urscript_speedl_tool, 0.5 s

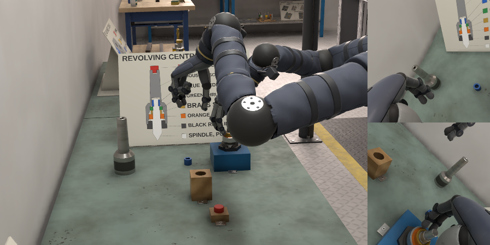R 115 504 1497, -1 100 -1, -97 -1 -22, 27, tips 15 25 124, 24 67 125, 6 67 125, -10 43 56, -22 42 51. L 12 392 1371, 0 100 1, 81 0 -58, 53, tips 15 -12 125, 24 -81 126, 6 -81 125, -10 -40 66, -21 -39 60. Base. Camera 609, -1 31 95, 100 3 0

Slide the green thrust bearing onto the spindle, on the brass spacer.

speedl(in_tool([-0.065, -0.079, -0.085, 0.01, -0.01, 0.16]), a=5) # right
rq_move(92) # right
set_thumb([0.000, -0.028, 0.000]) # right
set_index([0.000, 0.032, 0.000]) # right
set_middle([0.000, 0.031, 0.000]) # right
set_ring([0.000, -0.005, 0.014]) # right
set_little([0.001, -0.006, 0.013]) # right
speedl(in_tool([0.000, 0.000, 0.000, 0.00, 0.00, 0.00]), a=5) # left
rq_move(114) # left
set_thumb([0.000, 0.000, 0.000]) # left
set_index([0.000, 0.000, 0.000]) # left
set_middle([0.000, 0.000, 0.000]) # left
set_ring([0.000, 0.000, 0.000]) # left
set_little([0.000, 0.000, 0.000]) # left
set_base([0.000, 0.000, 0.000])
